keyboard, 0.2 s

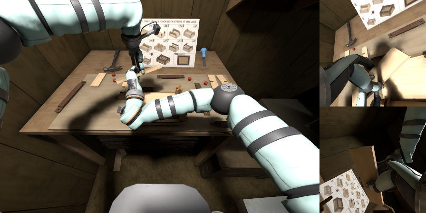R -97 277 406, 13 34 93, -22 -91 36, 4, tips 13 30 104, 20 47 105, 5 47 105. L -83 270 418, 21 90 -37, 45 -43 -79, 44, tips 13 -11 104, 20 -68 105, 6 -68 105. Base. Head 1 42. Camera 463, 0 77 63, 100 0 0

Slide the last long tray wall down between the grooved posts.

R> x4 L> x13 thumb -2 24 6 index 1 -12 2 middle 1 -12 3
